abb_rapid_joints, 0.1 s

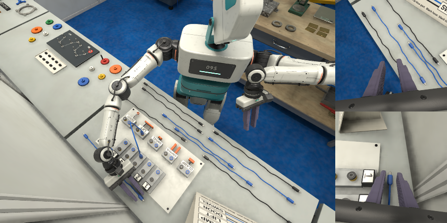R joints 79 35 -88 43 -51 52 -64, 717 -233 899, 43 59 -68, 81 -59 0, 27. L joints 132 45 -102 141 -80 97 -54, 343 220 1057, 39 28 -88, 57 -82 0, 28. Torso joints 350. Base. Camera 737 -93 1767, -48 -9 -87, -19 98 0
T_ROB_R: MoveAbsJ [79.2,35.3,-88.0,42.8,-51.3,52.5,-64.1], vmax, fine, tool0;
T_ROB_R: g_MoveTo 27.1;
T_ROB_L: MoveAbsJ [132.1,44.7,-102.2,141.2,-80.0,96.6,-54.0], vmax, fine, tool0;
T_ROB_L: g_MoveTo 28.5;
Set_torso [349.8];
Set_base [0.0,0.0,0.0];

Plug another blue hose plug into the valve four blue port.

T_ROB_R: MoveAbsJ [78.4,33.8,-87.3,40.0,-50.6,53.5,-66.1], vmax, fine, tool0;
T_ROB_R: g_MoveTo 24.0;
